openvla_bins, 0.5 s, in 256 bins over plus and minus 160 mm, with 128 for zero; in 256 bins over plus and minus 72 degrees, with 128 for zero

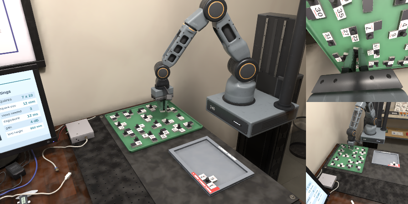R 46 22 1236, 3 89 45, -89 22 -39, 11. Base. Camera 1441, -4 -89 -45

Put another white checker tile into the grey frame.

166 164 49 130 191 159 0 128 128 128
